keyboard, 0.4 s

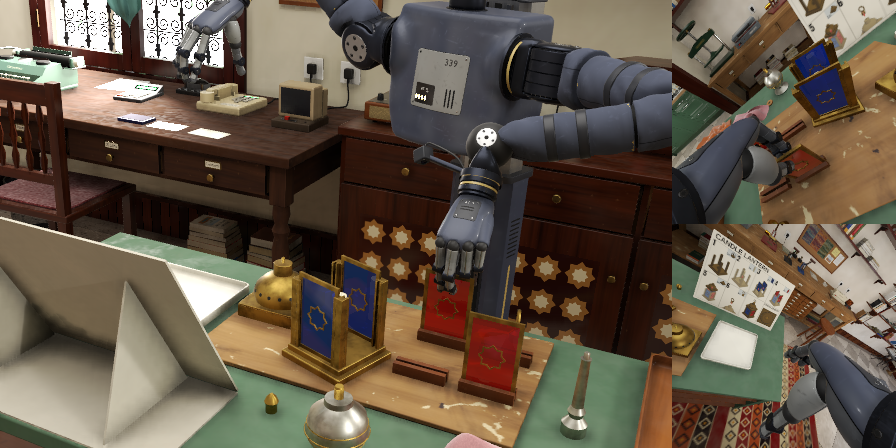R -209 278 1436, 0 100 0, -69 0 -72, 96, tips 15 -12 123, 21 106 124, 4 106 125, -13 107 122, -28 104 102. L 196 517 1078, 0 100 1, 42 -1 91, 0, tips 15 -38 125, 24 -53 126, 6 -53 126, -10 -40 65, -21 -39 59. Base. Camera 1433, 2 37 93, 100 -4 0

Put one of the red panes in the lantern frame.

L> r10 thumb 1 -7 -4 index -1 4 -2 middle 0 5 -2 ring 0 0 -2 little 1 -1 -3
